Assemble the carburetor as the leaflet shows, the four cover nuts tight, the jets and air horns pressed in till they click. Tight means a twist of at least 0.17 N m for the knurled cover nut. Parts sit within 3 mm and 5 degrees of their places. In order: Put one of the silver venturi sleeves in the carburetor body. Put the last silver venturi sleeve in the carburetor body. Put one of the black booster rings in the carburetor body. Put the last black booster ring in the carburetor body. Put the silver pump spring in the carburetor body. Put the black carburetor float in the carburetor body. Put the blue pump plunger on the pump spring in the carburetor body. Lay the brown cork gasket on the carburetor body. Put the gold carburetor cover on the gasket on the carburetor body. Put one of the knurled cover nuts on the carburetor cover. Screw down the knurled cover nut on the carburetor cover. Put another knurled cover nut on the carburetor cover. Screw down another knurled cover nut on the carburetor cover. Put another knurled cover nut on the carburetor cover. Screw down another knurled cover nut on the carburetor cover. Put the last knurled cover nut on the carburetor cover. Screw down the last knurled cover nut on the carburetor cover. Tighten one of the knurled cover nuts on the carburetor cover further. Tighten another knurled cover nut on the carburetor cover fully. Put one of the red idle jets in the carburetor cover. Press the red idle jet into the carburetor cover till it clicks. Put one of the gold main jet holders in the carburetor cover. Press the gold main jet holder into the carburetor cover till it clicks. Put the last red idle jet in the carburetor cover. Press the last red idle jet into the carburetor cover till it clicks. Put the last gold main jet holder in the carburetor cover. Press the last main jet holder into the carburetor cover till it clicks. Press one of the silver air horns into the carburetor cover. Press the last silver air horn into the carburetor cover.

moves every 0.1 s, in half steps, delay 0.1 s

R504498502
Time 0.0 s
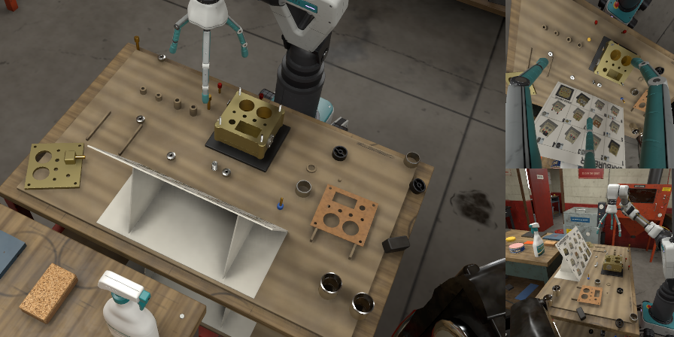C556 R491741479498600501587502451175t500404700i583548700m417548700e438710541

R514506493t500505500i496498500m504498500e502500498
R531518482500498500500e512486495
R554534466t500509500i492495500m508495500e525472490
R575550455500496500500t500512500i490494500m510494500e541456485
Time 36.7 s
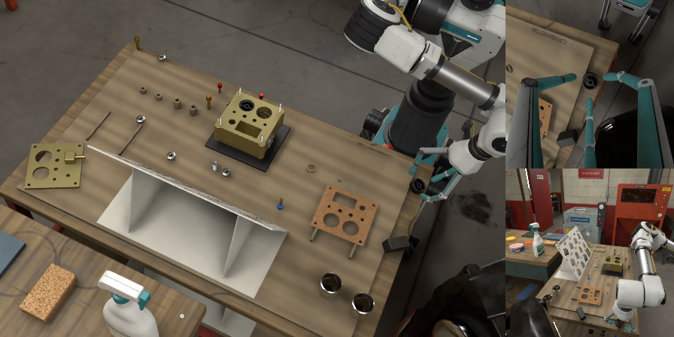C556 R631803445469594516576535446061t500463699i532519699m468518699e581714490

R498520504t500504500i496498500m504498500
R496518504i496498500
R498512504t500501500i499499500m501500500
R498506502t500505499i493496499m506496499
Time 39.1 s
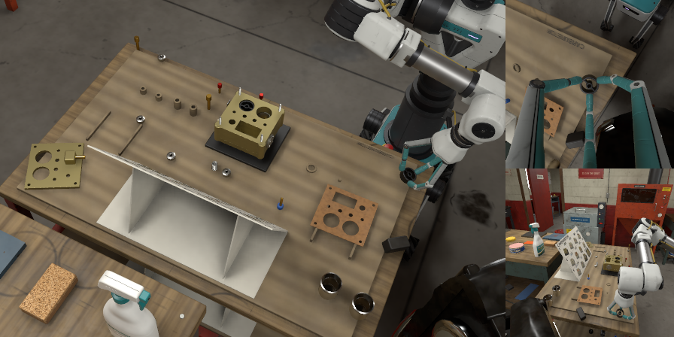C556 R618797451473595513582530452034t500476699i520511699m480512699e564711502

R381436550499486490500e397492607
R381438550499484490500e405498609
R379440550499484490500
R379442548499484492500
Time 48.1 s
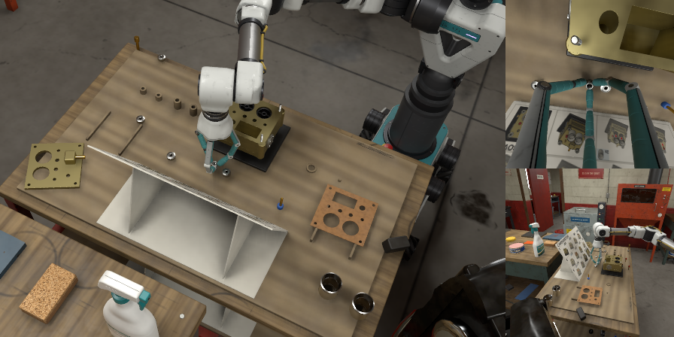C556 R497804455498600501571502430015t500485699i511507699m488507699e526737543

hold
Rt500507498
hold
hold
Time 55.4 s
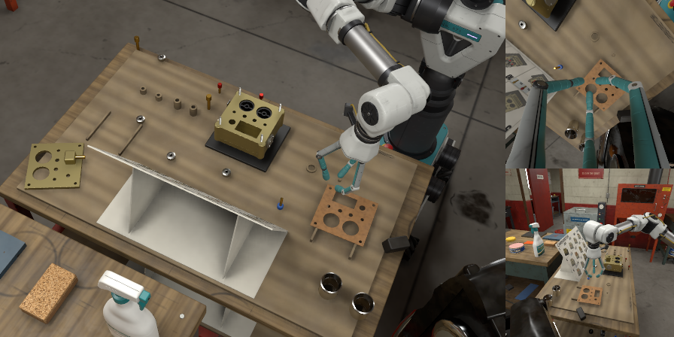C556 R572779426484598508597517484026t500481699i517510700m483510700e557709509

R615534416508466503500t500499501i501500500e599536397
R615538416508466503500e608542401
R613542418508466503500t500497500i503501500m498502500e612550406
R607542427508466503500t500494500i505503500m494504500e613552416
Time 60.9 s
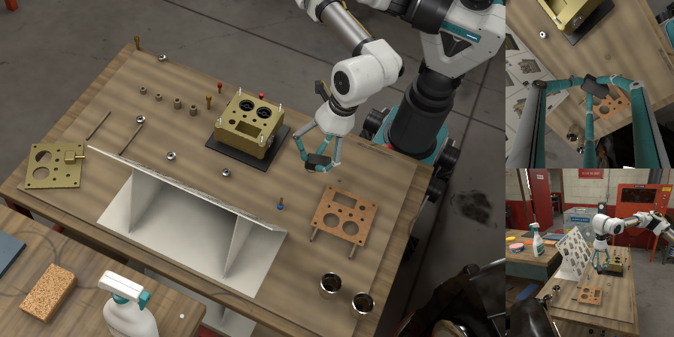C556 R551772444486599503599514491030t500480699i519511699m481511700e540709534

R384468594497522492500e454518597
R386476592497520492500e460522587
R388484588497520492500e464528585
R395496583498520494500e467534580
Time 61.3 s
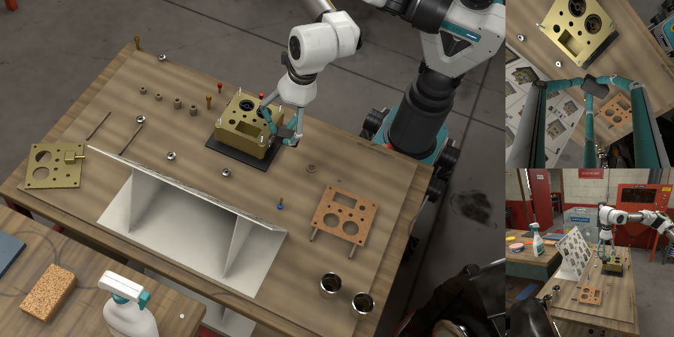C556 R532768459491600502597509479030t500480699i519511699m481511700e533711549

R405512576498522494500e471536570
R424528561498522494500i490497497m510497497e476534554
R443538544498520494500
R466542526498516494500
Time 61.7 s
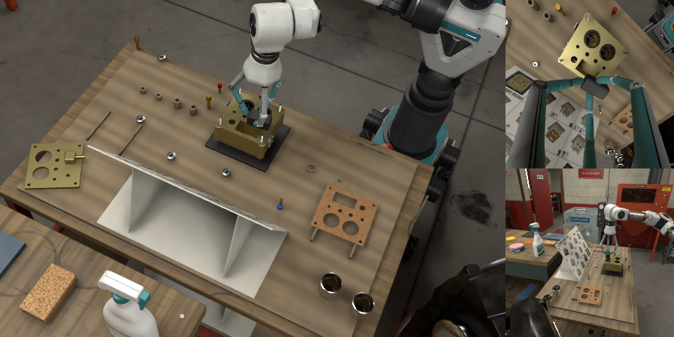C556 R518770470495600501594505467030t500480699i519511699m481511700e529716560

R483540515500514496500
R494528506
hold
hold
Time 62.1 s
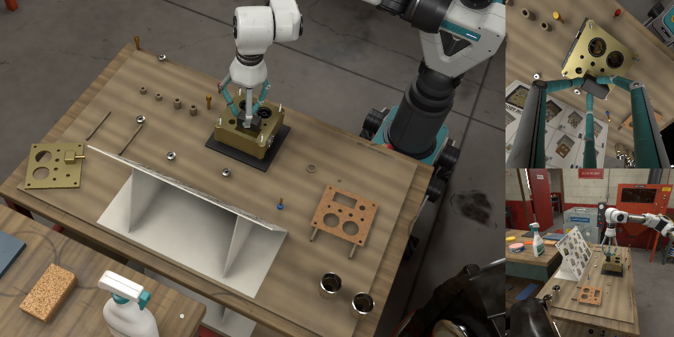C556 R514776472498600501592503461030t500480699i519511699m481511700e527719562

hold
hold
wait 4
R504498502498502500500
R504502504496504500500
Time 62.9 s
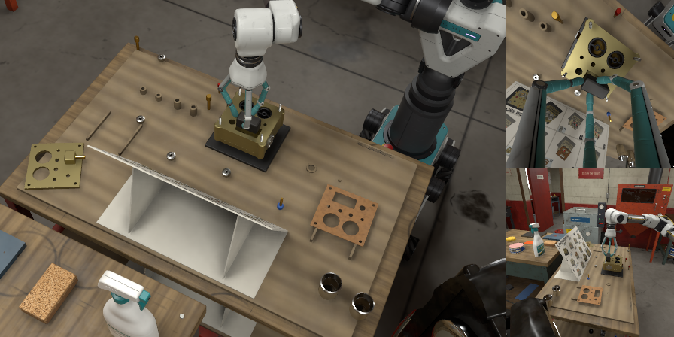C556 R514777472497600501592503460030t500480699i519511699m481511700e527719562

R506504506494506502500
R504508506
R504510504
R504510502
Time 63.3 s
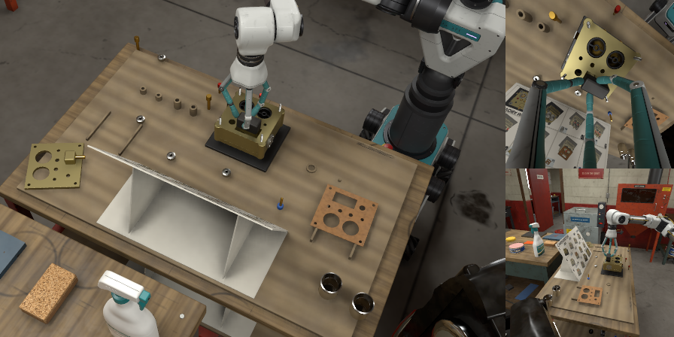C556 R514778473496600498591503458030t500480699i519511699m481511700e527721564

R504512502
R504510502
R504512500
R504510500
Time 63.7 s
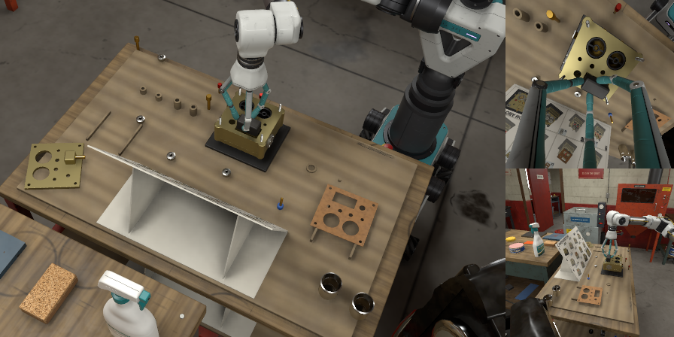C556 R514780473497600498591502458030t500480699i519511699m481511700e526722565

R504510500
R504510500
R504510502
R502510502
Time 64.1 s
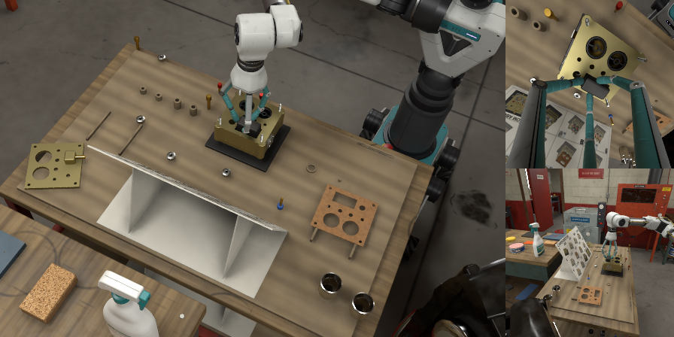C556 R515782473496600498591503458030t500480699i519511699m481511700e526723565

R502508502
hold
Rt500503499m511496496
hold
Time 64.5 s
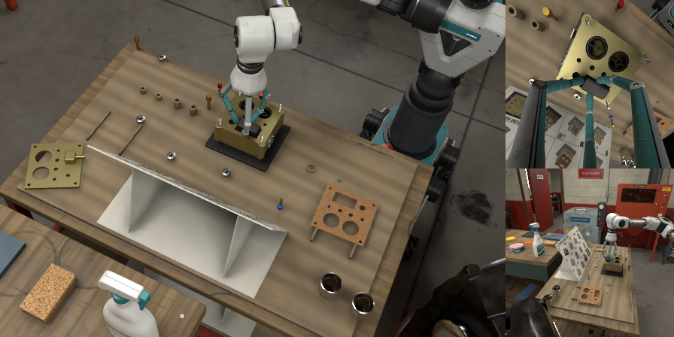C556 R514784473496600498591502458030t500480699i519511699m481511699e526723565

hold
Rt500502500i495499499m505498499
Rt500501500i499500500m500500501
Rt500499500i501500500m499501500
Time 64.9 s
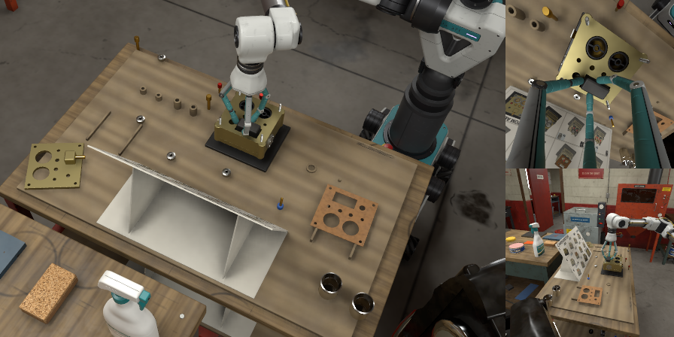C556 R515784473496600498591502458031t500480699i520511700m480511700e526723565

R504492500t500498500i501501500m499501500
R506474498500502500500t500497500i502501500m499501500e506486494
R510452493500506500500t500500499i499500500m501500500
R520434475500510500500t500500499i500500499m500500499
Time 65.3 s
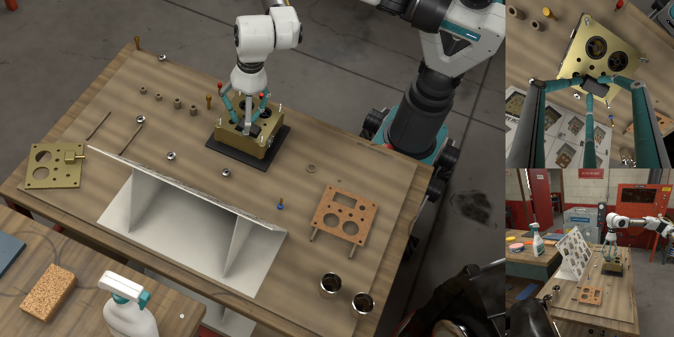C556 R515781472497600498590502457035t500477699i522512700m479512700e526721564

R533430450502512500500t500501501i497498500m502498500
R549448421502512500500t500500501i495497499m504497499
R561472396502512500500t500504500i491495498m509495498e533468396
R569504385500512500500t500501500i499500500m501500500e533482388
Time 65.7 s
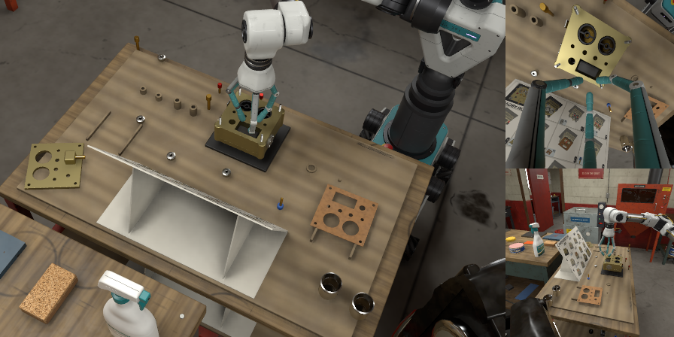C556 R521773462497600499587503451025t500479699i516509698m484509698e530716553

R568526381500514500500i503502501m497502501e536490385
R566546383500514500500
R563556386500514500500
R555562398500514500500
